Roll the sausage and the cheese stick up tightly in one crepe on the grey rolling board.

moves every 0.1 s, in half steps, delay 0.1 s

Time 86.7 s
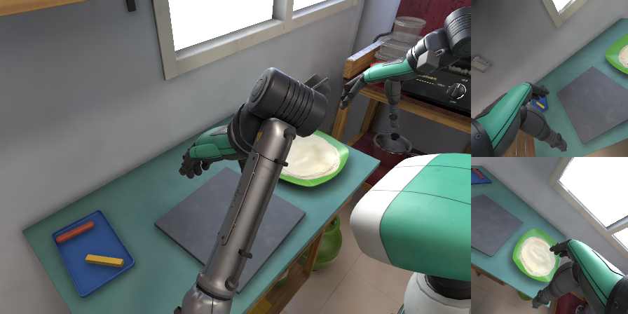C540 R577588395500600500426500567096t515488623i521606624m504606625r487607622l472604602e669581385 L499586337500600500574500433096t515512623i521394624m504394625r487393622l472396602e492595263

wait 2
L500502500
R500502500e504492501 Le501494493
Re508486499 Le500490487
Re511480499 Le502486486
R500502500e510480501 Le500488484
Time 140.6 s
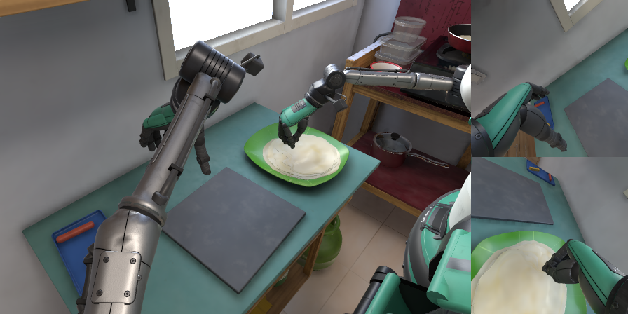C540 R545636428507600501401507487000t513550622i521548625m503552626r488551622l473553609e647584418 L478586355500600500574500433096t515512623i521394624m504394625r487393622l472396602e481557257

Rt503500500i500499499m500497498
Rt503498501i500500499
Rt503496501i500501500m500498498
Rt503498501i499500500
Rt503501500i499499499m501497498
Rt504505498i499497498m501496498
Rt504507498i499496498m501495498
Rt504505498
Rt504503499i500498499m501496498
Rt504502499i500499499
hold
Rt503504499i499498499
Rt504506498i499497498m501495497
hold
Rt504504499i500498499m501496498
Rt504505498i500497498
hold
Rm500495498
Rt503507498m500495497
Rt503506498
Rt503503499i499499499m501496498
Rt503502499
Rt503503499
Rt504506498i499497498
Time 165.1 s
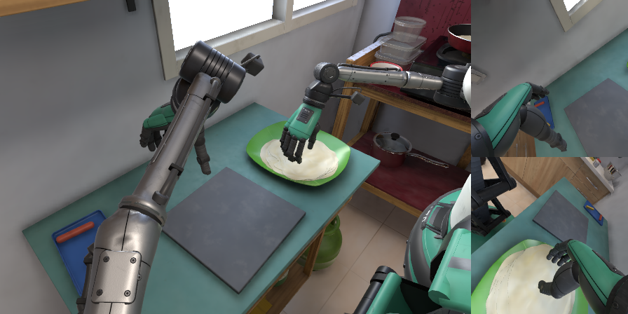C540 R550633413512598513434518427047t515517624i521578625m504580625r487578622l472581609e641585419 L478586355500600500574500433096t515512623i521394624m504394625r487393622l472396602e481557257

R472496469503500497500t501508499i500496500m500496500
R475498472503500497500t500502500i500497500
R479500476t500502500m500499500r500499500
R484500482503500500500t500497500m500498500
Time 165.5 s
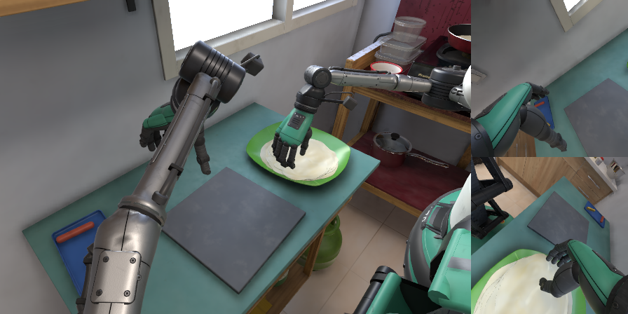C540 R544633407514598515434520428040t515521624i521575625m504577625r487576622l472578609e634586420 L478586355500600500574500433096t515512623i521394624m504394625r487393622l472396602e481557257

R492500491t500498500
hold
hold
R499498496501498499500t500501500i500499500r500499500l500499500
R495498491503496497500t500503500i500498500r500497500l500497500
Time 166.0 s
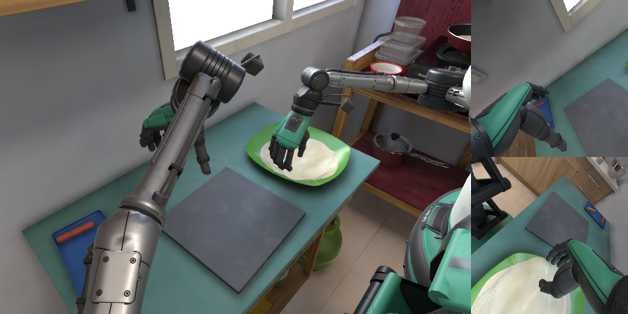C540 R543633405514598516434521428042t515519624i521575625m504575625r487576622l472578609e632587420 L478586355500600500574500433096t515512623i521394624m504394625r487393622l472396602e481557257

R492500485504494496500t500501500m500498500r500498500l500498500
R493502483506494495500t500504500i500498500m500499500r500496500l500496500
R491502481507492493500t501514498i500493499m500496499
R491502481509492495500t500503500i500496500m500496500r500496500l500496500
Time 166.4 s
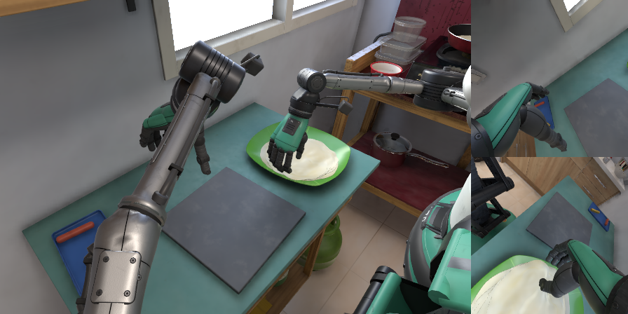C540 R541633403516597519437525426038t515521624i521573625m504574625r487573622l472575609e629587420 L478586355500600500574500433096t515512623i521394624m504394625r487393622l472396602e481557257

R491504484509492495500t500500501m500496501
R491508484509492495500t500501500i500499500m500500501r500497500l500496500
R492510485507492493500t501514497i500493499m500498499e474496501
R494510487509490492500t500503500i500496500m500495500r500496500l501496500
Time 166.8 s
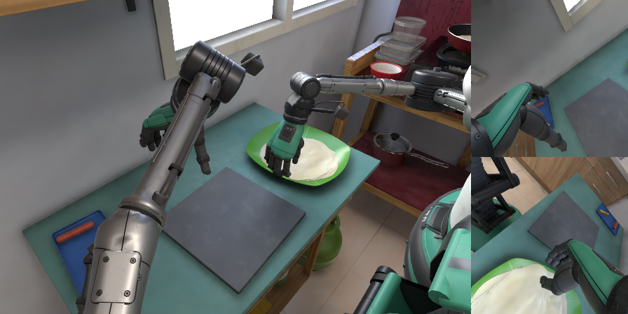C540 R539634400519595527443533424028t515526624i521569625m504570626r487569622l472571609e623588420 L478586355500600500574500433096t515512623i521394624m504394625r487393622l472396602e481557257

R496512493509490492500
R496512493509492495500t499494502i500502501m500499501
R499518496506496498500t500503500i500498500m500500499
R500520497501498499500t500500501i500499500m500499499
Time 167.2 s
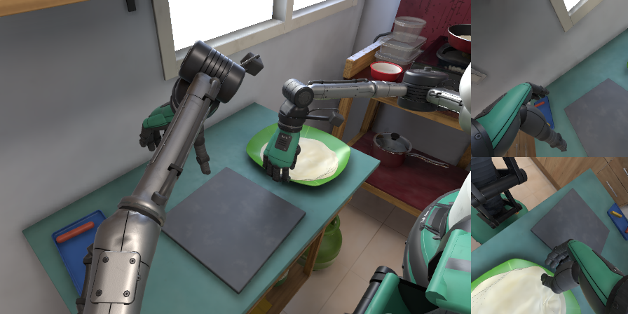C540 R538637398522592534450540423021t515530624i521565625m504566626r487565622l473567609e618587420 L478586355500600500574500433096t515512623i521394624m504394625r487393622l472396602e481557257

R501520499t500503499i500498499m500497499
R501516501t500498500i500500501m500499500
R501514501i500500501m500500501
R503512500
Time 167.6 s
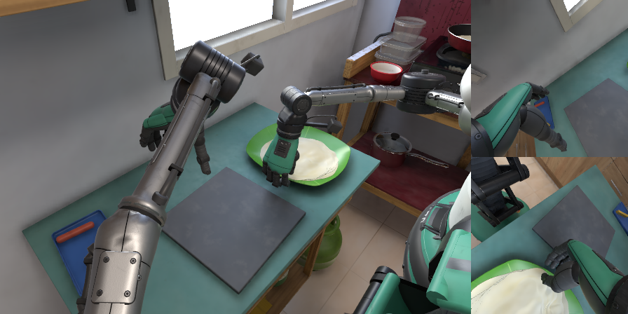C540 R538640397522591535451541423017t515532624i521563625m504564624r487565622l473567609e618589419 L478586355500600500574500433096t515512623i521394624m504394625r487393622l472396602e481557257

R501510499
R500508500
R500506500
hold
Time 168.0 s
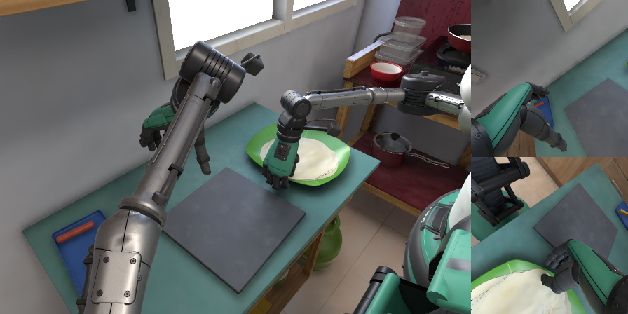C540 R539643398522591535451541423020t515529624i521564626m504565626r487565622l473567609e618590419 L478586355500600500574500433096t515512623i521394624m504394625r487393622l472396602e481557257

Rt500501500
R500502500
hold
Rt500502500
hold
Rt500503500
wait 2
Rt500503499
R501502499t500505499i500499500m500498500r500499500l500499500
R501504499501500499500
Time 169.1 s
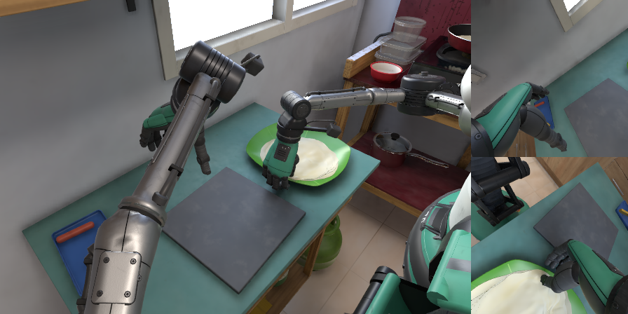C540 R539643398522591535451541423021t515529625i521564626m504565626r487565622l473567609e618590419 L479586355500600500574500433096t515512623i521394624m504394625r487393622l472396602e481557257

R499504499507500496500t500504500i500499500r500499500
R496502496510500494500m500499500r500498500l500499500
R498500494510500494500t500504500i500498500m500498500r500499500
R498502494510500494500r500498500l500498500
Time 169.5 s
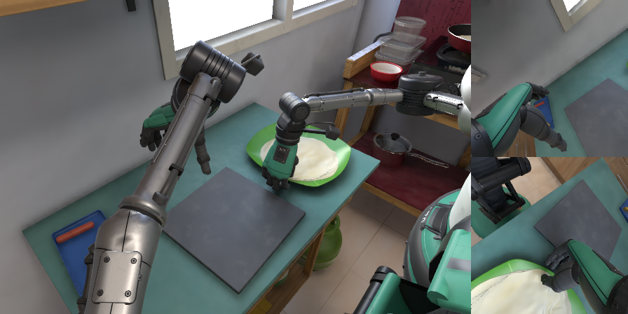C540 R539644397525589539452546425018t514529625i521563626m504563626r487563622l473566609e616590419 L479586355500600500574500433096t515512623i521394624m504394625r487393622l472396602e481557257

R498502494510500494500t501505499l500499500
R498502494512500492500t501506499m500499500l500498500
R498502494513498491500t501507499i500499500m500499500r500498500l500498500
R495502494515498492500t501508498
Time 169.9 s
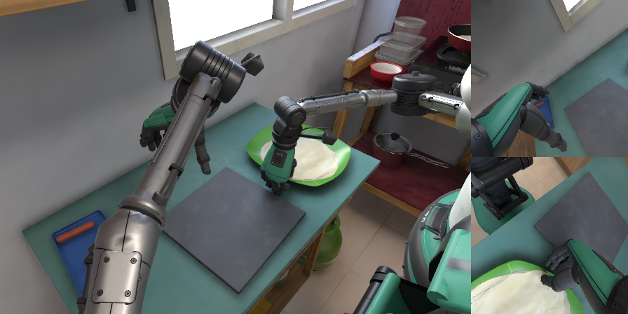C540 R538644397529584546455554429016t514529625i521561626m504561625r487561622l473564609e611589418 L479586355500600500574500433096t515512623i521394624m504394625r487393622l472396602e481557257

R495502494515500492500i500498500m500499500
R496502493515500490500m500499500l500499500
R496502493515500490500
R499502496512500492500t501505499
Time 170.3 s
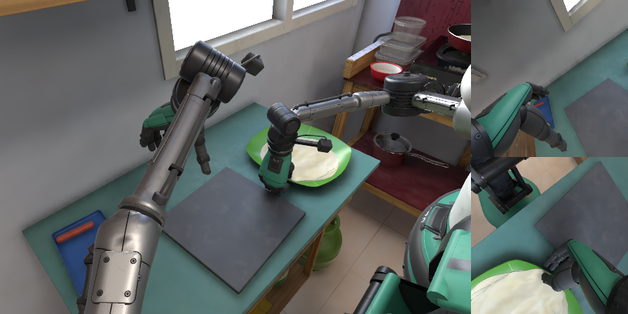C540 R538644396534576555460565435012t515533625i521559626m504559625r487560622l473562609e605589416 L479586355500600500574500433096t515512623i521394624m504394625r487393622l472396602e481557257

R500502497506500498500t501506499
hold
R500502500
hold
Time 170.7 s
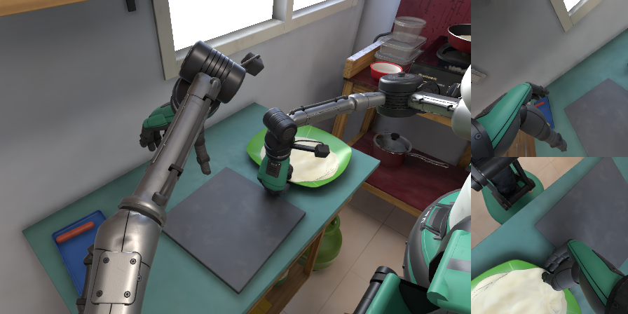C540 R537644396537572559461569439009t515535624i521559626m504558625r487560622l473561609e603588416 L479586355500600500574500433096t515512623i521394624m504394625r487393622l472396602e481557257

Rm500502500
hold
R499502499503500497500t501502499i500502499m500505500r500502500l500502500
R500502497510500494500
R499502496512500492500t501500499i500503500m500507501r500503500l500503500
R500502500503500497500t501498500i500503501m500509502r500503500l500503500
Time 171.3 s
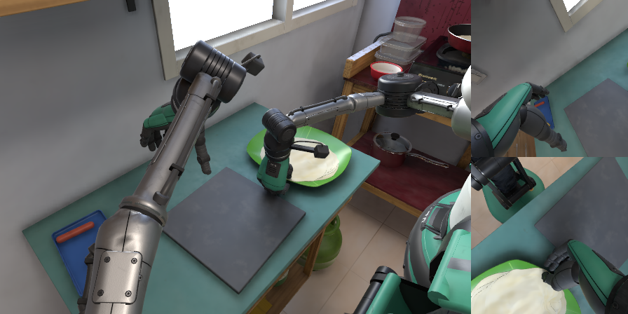C540 R537643396537571560462571440009t515534624i521559625m504558624r487561622l473562609e601588415 L479586355500600500574500433096t515512623i521394624m504394625r487393622l472396602e481557257

R504502504488500505500t500495500i500504500m500512502r500503500l500503500
R507500507477500513500t499494501m499513502l500503500
R508500509469500517500l500501500
R505500509468500518500e557502513
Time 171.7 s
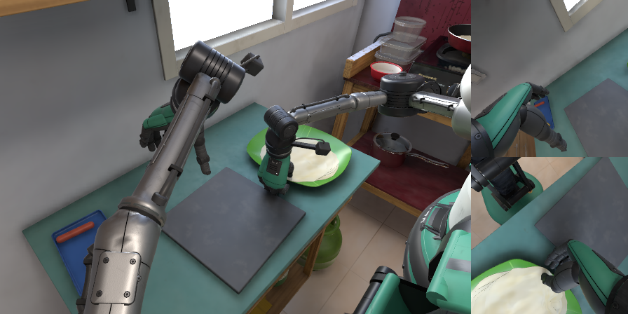C540 R538643397535575556460566437019t516531624i521564625m504565625r487565622l472567609e605589416 L478586355500600500574500433096t515512623i521394624m504394625r487393622l472396602e481557257

R504500507471500518500t499500500i500499500m500498500
R502500506478500514500t500506499m501497499r500497500l500497500
R503502503488500508500t500502500i500501501m501498500r500499500l500499500
R500502500499500501500i500499500m500495500r500499500l500499500
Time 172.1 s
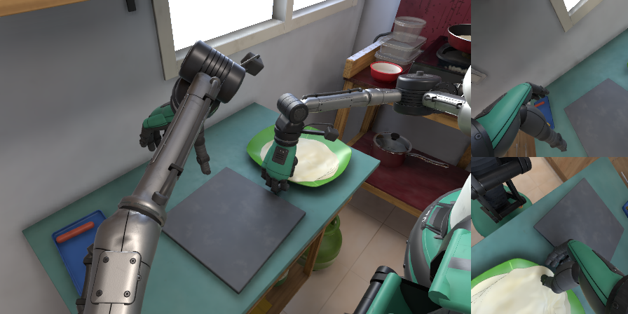C540 R538644397524589539453546425022t515529625i521564625m504568626r487564622l472566609e616589418 L479586355500600500574500433096t515512623i521394624m504394625r487393622l472396602e481557257

R499502496507500496500t501506499i500498500m500498500r500497500l500498500
R498502494510500494500t500502500i500498500r500499500l500499500
R496502496510500494500m500498500r500498500l500498500
R496502496512500492500t501507498i500498499m500497499r500497500l500496500
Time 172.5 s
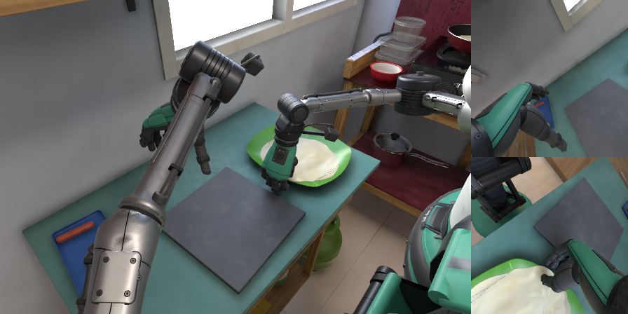C540 R538644397525588541453548426020t515529625i521563625m504566625r487562622l472564609e615589418 L478586355500600500574500433096t515512623i521394624m504394625r487393622l472396602e481557257

R499502496512500492500t500505499i500497500m500497500r500499500l500499500
R499502496512500492500i500499500m500499500r500497500l500498500
R498502494515500492500t501509498i500497499m500499500l500498500
R496502493515500492500t501504500i500499500m500497500r500501500l501500500
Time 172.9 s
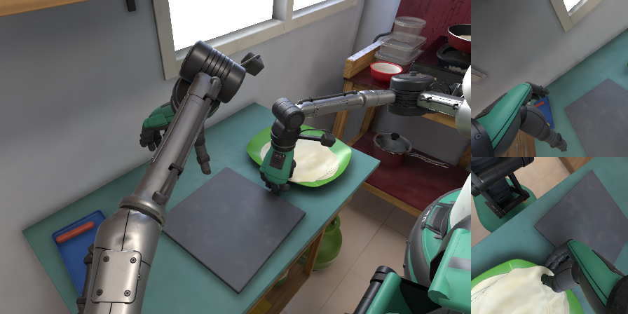C540 R538644397530583547456556430017t514530625i521561625m504563625r487560622l472562609e610589417 L479586355500600500574500433096t515512623i521394624m504394625r487393622l472396602e481557257

R496502493515500490500t501505499i500498500m500499500r500498500l500498500
R496502496515500490500t501511497i500495499m500498499r500497500l500497500
R499502496516500491500t502518494i500491498m500497499r500496500l500496500
Rt501515495i500494498
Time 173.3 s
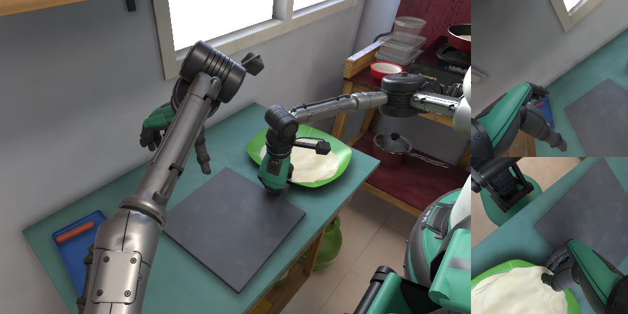C540 R537644396535575556460566436012t515532625i521558625m504560625r487558622l472560609e604588416 L479586355500600500574500433096t515512623i521394624m504394625r487393622l472396602e481557257

Rt500496501i500504501m500501501r500501500l501500500
Rt499494502i500504501m500503502r500504500l500505500
Rt499494502i500504501
Rt500498501m500503502l500503500
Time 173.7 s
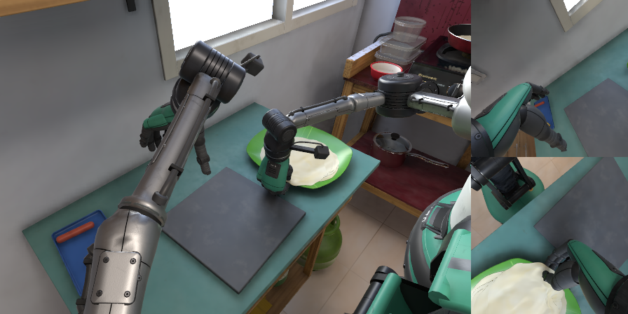C540 R537643396537571560462570440008t515535624i521558625m504557624r487557622l473558609e602588415 L479586355500600500574500433096t515512623i521394624m504394625r487393622l472396602e481557257

Rt500501500i501500500m499504501
Ri500499500
R501502501499500499500t500503500i500498500m500501501r500499500l500499500
R501500501494500502500
R501498501493500504500t501504499m501500500r500496500l500496500
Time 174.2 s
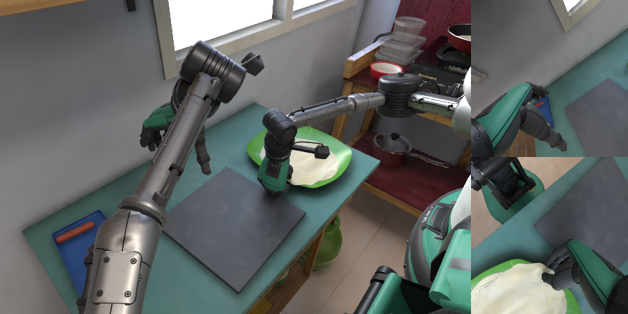C540 R537643396537572559462570440009t515534625i521558625m504558625r487559622l473561609e602588415 L479586355500600500574500433096t515512623i521394624m504394625r487393622l472396602e481557257

R501494501493500504500i500498500m500498499r500498500l500496500
R501494501494500502500t500508499i500495500m500494499r500496500l500496500
R501496499494500502500t500506500i500495500r500494500l500495500
R501496499t500506500i500494500m500498500l500495500
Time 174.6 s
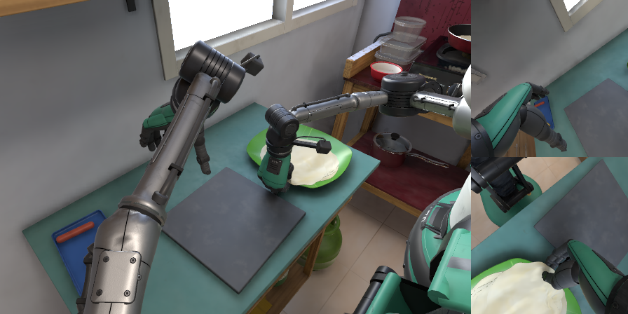C540 R537643396535575556460566436006t515536625i521556626m504557625r487556622l472557609e605588416 L478586355500600500574500433096t515512623i521394624m504394625r487393622l472396602e481557257

R500496500501500499500t500505498i500497499m500498499r500494500l500494500
R500498500504500499500t501511497i499494498m500496499
R500498500t501511496i499493497r500498499
Ri499493498m500496499r501497498
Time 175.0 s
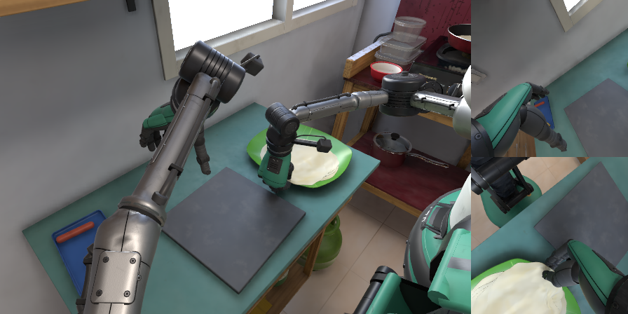C540 R537642396535576556460566436001t515538625i521554626m504554626r487550623l472550610e605588416 L478586355500600500574500433096t515512623i521394624m504394625r487393622l472396602e481557257

hold
Rr500499500
hold
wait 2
R500500500
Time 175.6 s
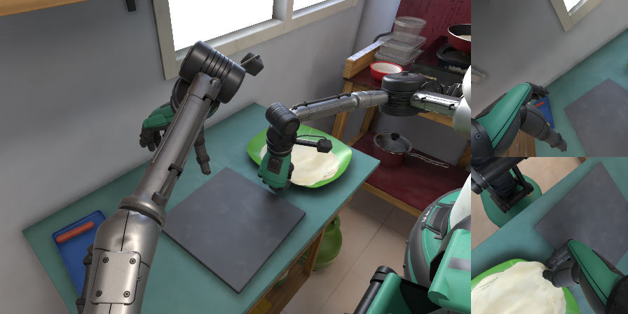C540 R537642395535575556460566436000t515539625i521553626m504554626r487547621l472549609e605588416 L478586355500600500574500433096t515512623i521394624m504394625r487393622l472396602e481557257

R500498500
R499494499
R499492499
R500490500499500501500
R500488500
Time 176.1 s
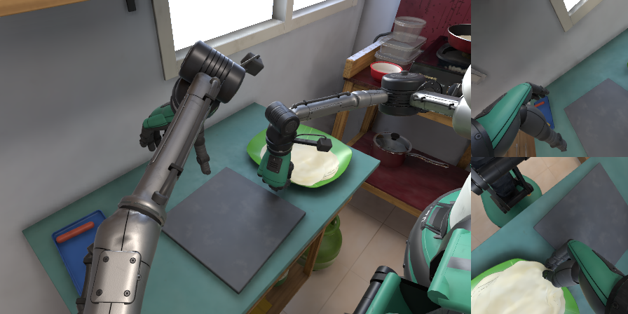C540 R537641395535575556460566436000t515539625i521553626m504554626r487547621l472549609e604588416 L478586355500600500574500433096t515512623i521394624m504394625r487393622l472396602e481557257

R500486500496500501500
R500488500
R500488500497500503500
R500488500
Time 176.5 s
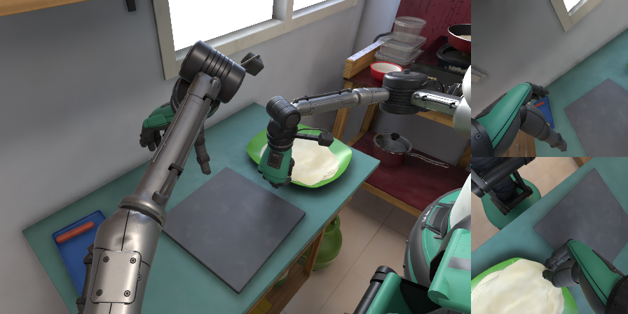C540 R537638395534577554459564435000t515539625i521553626m504554626r487547621l472549609e605587416 L478586355500600500574500433096t515512623i521394624m504394625r487393622l472396602e481557257

R500488500499500501500
R500488500497500500500
R501490501
R501494501499502501500
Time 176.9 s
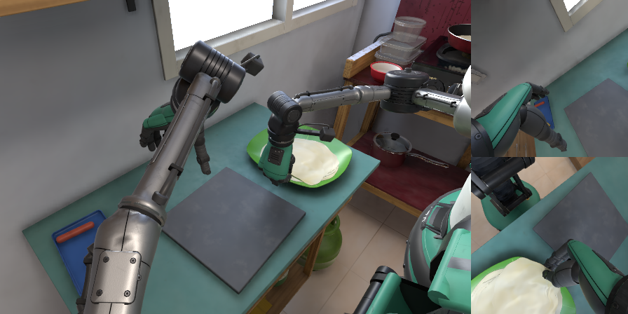C540 R537636395533578553459562434000t515539625i521553626m504554626r487547621l472549609e606586417 L478586355500600500574500433096t515512623i521394624m504394625r487393622l472396602e481557257

R501496501
hold
hold
hold
R500494500499500501500e503492503 L493500495500504500500t500499500i500501500m500501500r500501500l500501500
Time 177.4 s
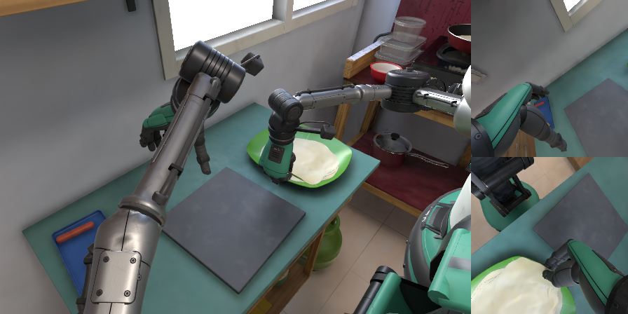C540 R537635396533579552458562434000t515539625i521553626m504554626r487547621l472549609e606586417 L478586355500600500574500433096t515512623i521394624m504394625r487393622l472396602e481557257

R500488503497500503500 L484500491500508500500t500498501i500502501m500503500r500503500l500502501
R501482504496500504500 L475500487500512500500t500493502i500505501m500504500
R502478506494502502500 L467502484500514500500t500496501i500504501m500502500r500502500
R504474510493502504500 L463504482500518500500t500496501r500503500l500502501
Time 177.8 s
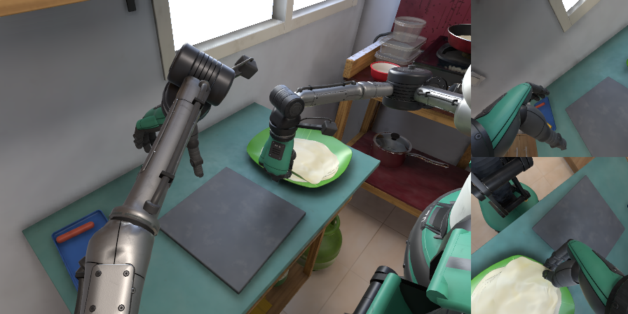C540 R537634396532580551457560433000t515539625i521553626m504554626r487547621l472549609e607585418 L476586354500600500571500430096t515510624i521396625m504396625r488395622l472397603e481558254

R505470512493502504500 L460504479500520500500t500493501i500503501m500501500r500505500l500504502
R505470512493502504500 L460504479500520500500t500498500i500502500m500505500l500501501
R506470513491502505500 L460504479501520501500t500495501i500503501m500502500r500505500l500504502
R506470513491504505500 L461508481500520500500t500502499i500500499m500502500r500502500l500497499
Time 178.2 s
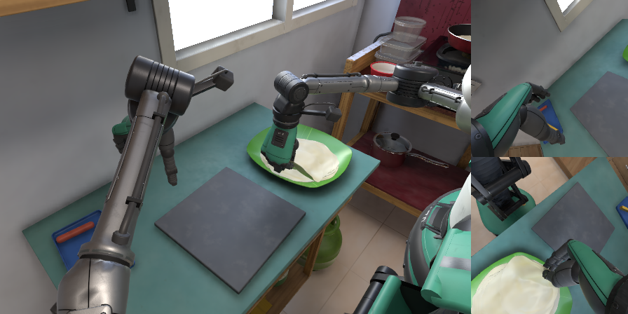C540 R538627398530584546454555430000t515539625i521553626m504554626r487547621l472549609e610583419 L467587350500600500560500420087t515502625i521402626m504399625r488401622l472400604e482560248

R505470512493504504500 L461510484500520500500t500499499i500503499m500505500r500505500l500501500
R506470513494502505500 L461512484500520500500i500502499l500502501
R508470515493502507500 L463512482500520500500t499497500i500504500m500505500r500505500l500505502
R506472516491504505500 L466512482500520500500t499495500i500505500m500505500l500506503
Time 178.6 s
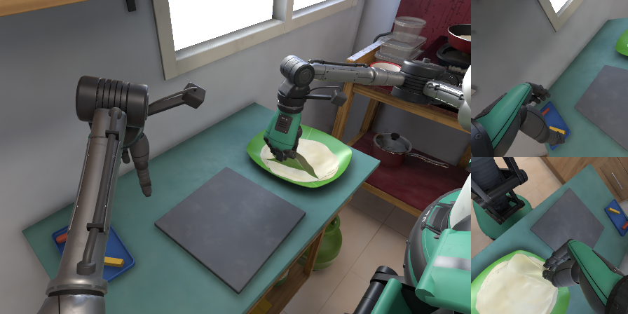C540 R539621401527587540450548428000t515539625i521553626m504554626r487547621l472549609e614581420 L458589346500600500546500411082t516501624i521405625m504404625r488406622l472401605e483563244

R505472517491504505500 L468512485500520500500t500493501m500502500r500504500l500506503
R505470517493504504500 L470514487500520500500t500499500i500501500m500502500r500502500l501505502
R506470516493504504500 L470516487501522501500t500497500i500505500m500505500r500505500
R506470516493502507500 L470516487503522500500l500504501
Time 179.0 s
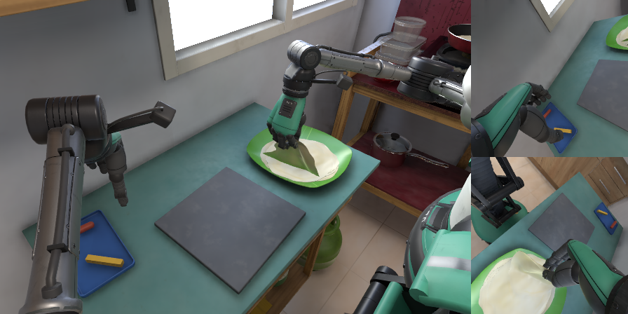C540 R540616404525591535447542427000t515539625i521553626m504554626r487547621l472549609e618580421 L452592343500600500534500406072t515496625i521409625m504408625r488410622l472407608e483565243

R506470516493502507500 L472518487500520500500i500505500m500505500r500505500l500505501
R505470512491504505500 L474520489500520500500t500497500i500504500m500505500l500504500
R504470510491504505500 L474520491500520500500t500497500i500505500m500505500r500505500l500504500
R499470508494504505500e508486503 L472520493500520500500t500497500i500505500m500505500l500503500e495500512
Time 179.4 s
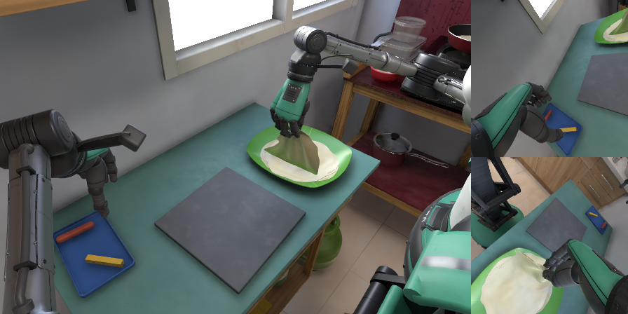C540 R541609407521594528443535425000t515539625i521553626m504553626r487547621l472549609e621579421 L444596340500600500517500401064t515494625i521415625m504415625r488416622l473414609e483567243

R498470507494504505500 L475520493500518500500t500495500i500505500m500505500r500505500l500505500
R497470503491504505500 L476524494500516500500t500497500i500504500m500505500r500504500
R496470501493504507500 L478530496500514500500t500494500i500504500m500502500r500506500l500505500
R494472502493504507500 L479536495500512500500t500499500i500502500m500502500r500502500l500501500
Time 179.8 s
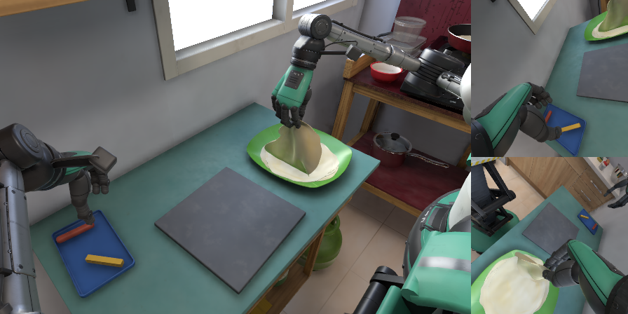C540 R541602408518596522440528425000t515539625i521553626m504553626r487547621l472549609e622576422 L439601339500600500503500400052t515489625i521422625m504421625r488421622l473420609e482567247

R494470502493504507500 L479544495500512500500t500495500i500505500m500505500r500505500l500504500
R492468499493504507500 L482550498500512500500t500496500i500505500r500504500l500504500
R490468498493504507500 L482554498500512500500t500493500i500505500m500505500r500505500l500504500
R492470497491502505500 L483552496500512500500i500505500m500505500r500504500l500504500
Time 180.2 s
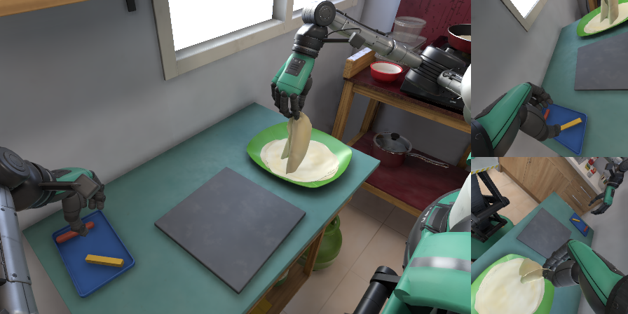C540 R539596408513598516436521426000t515540624i521553626m504552625r487547621l472549609e622575422 L434610338501600500493500400042t515484625i521427625m504426625r488427622l473424609e481571250

R492474497493502504500 L486546496499510501500t500495500i500504500m500505500r500504500l500504500
R493480495496502504500 L490534498501506501500t500494500i500503500l500504500
R496486496498502504500 L494524500501504501500t500497499m500501500
R500492497499502501500 L497512500t500491498i500505499m500502499
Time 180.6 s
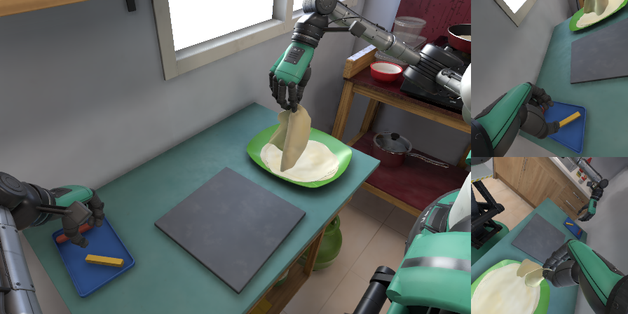C540 R537591407510599511434515426000t515540624i521553626m504552625r487547621l472549609e621574422 L431621338500600500486500401030t515477625i521432625m504432625r488432622l473429609e481574253

L499504499500502500500t500498500i501500500m500501500
R500500500 Lt500497500i500501500
Lt500502501i500498501
Li500499500
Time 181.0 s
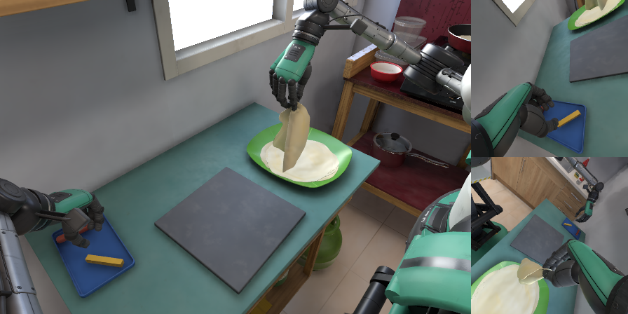C540 R537590407509599510433514427000t515540624i521553626m504552625r487547621l472549609e620574422 L430622338500600501484501401024t515472624i521434625m504433625r488432622l473430609e481575254

hold
hold
hold
hold
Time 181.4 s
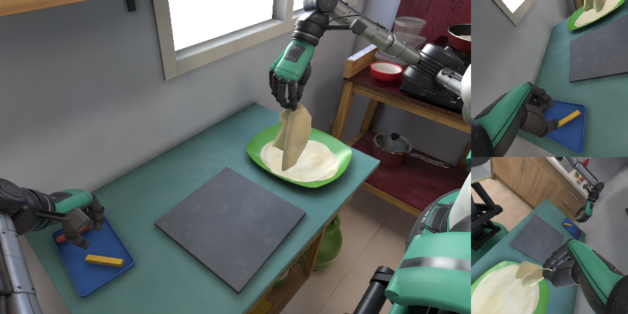C540 R537590407509599510433514427000t515540624i521553626m504552625r487547621l472549609e620574422 L430622338500600501484501401026t515474625i521433625m504433625r488432622l473430609e481575254

hold
hold
hold
hold
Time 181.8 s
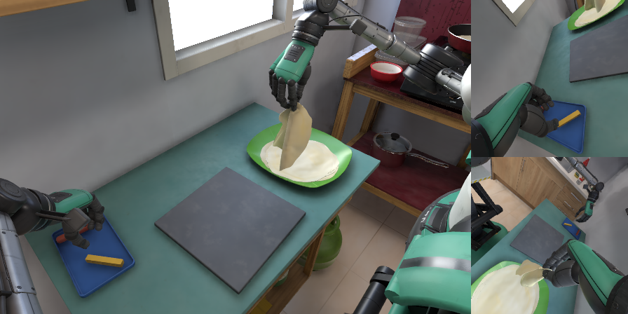C540 R537590407509599510433514427000t515540624i521553626m504552625r487547621l472549609e620574422 L430622338500600501484501401026t515474625i521433625m504433625r488432622l473430609e481575254

hold
hold
hold
hold
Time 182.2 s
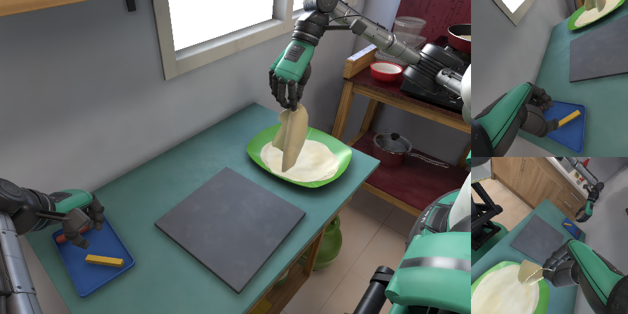C540 R537590407509599510433514427000t515540624i521553626m504552625r487547621l472549609e620574422 L430622338500600501484501401026t515474625i521433625m504433625r488432622l473430609e481575254

hold
hold
hold
hold
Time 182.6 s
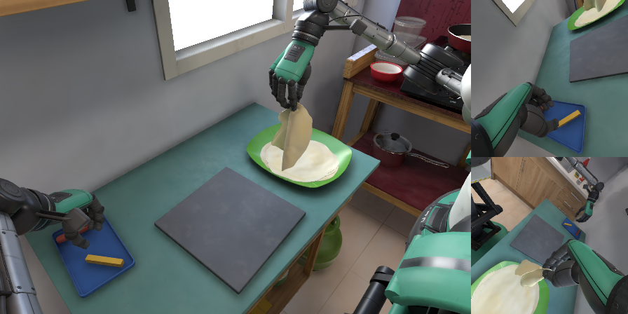C540 R537590407509599510433514427000t515540624i521553626m504552625r487547621l472549609e620574422 L430622338500600501484501401026t515474625i521433625m504433625r488432622l473430609e481575254

hold
hold
hold
hold
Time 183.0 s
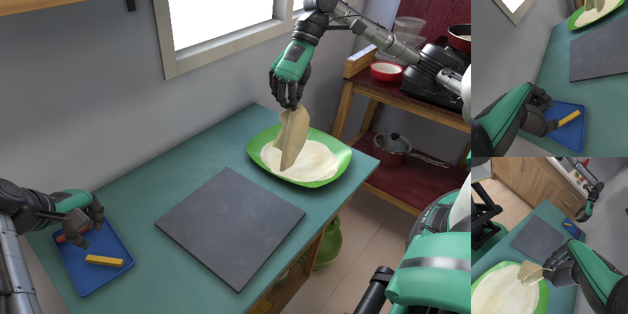C540 R537590407509599510433514427000t515540624i521553626m504552625r487547621l472549609e620574422 L430622338500600501484501401026t515474625i521433625m504433625r488432622l473430609e481575254

hold
hold
hold
hold
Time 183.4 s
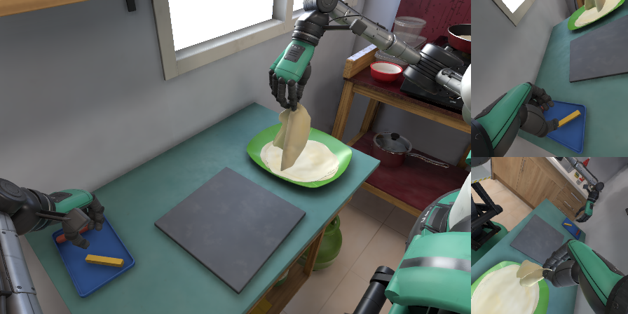C540 R537590407509599510433514427000t515540624i521553626m504552625r487547621l472549609e620574422 L430622338500600501484501401026t515474625i521433625m504433625r488432622l473430609e481575254

hold
hold
hold
hold
